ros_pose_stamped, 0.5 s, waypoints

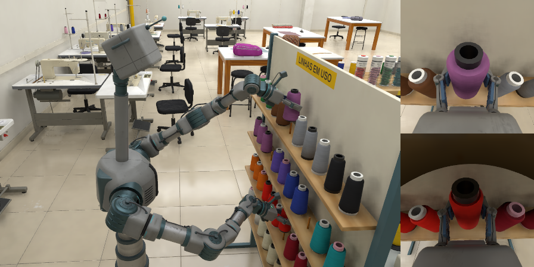R 750 -3 134, 91 1 -42, 2 -100 1, 48. L 748 107 656, 90 2 -43, 2 -100 0, 59. Base. Camera 274 -1152 1119, 5 90 -43, 100 -5 1
right_pose: {position: {x: 0.7504, y: -0.0035, z: 0.1338}, orientation: {x: -0.844, y: -0.009, z: -0.536, w: 0.002}}
right_gripper: {position: 0.0485}
left_pose: {position: {x: 0.7476, y: 0.1067, z: 0.6556}, orientation: {x: -0.846, y: -0.008, z: -0.534, w: 0.005}}
left_gripper: {position: 0.0589}
base: {forward: 0.0000, left: 0.0000, turn_left: 0.000}

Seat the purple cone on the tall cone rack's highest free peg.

right_pose: {position: {x: 0.7520, y: -0.0018, z: 0.0994}, orientation: {x: -0.844, y: -0.013, z: -0.536, w: 0.005}}
right_gripper: {position: 0.0389}
left_pose: {position: {x: 0.7490, y: 0.1051, z: 0.6210}, orientation: {x: -0.846, y: -0.008, z: -0.534, w: 0.006}}
left_gripper: {position: 0.0492}
